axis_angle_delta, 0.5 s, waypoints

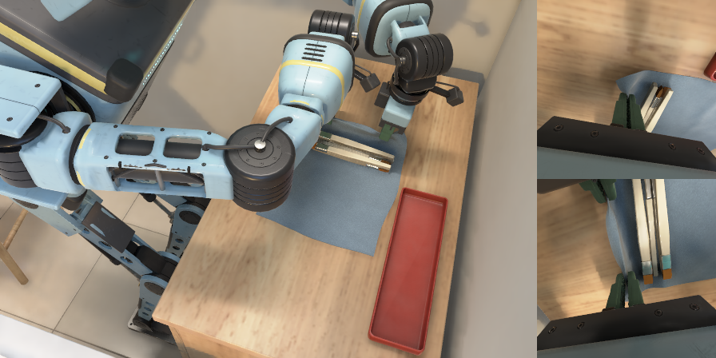R 451 122 37, 6 5 -100, -12 -99 -6, 7. L 571 106 37, -12 8 -99, -12 -99 -6, 3. Base. Camera 537 -609 771, -17 58 -79, 96 27 -1

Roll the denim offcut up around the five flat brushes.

right position: -0.3 -2.7 1.5; rotation: 0.99 -0.11 0.00 7.4; gripper: 0.6
left position: -0.3 -2.7 1.0; rotation: 0.99 -0.14 0.02 7.7; gripper: 0.0
base: 0.0 0.0 0.0
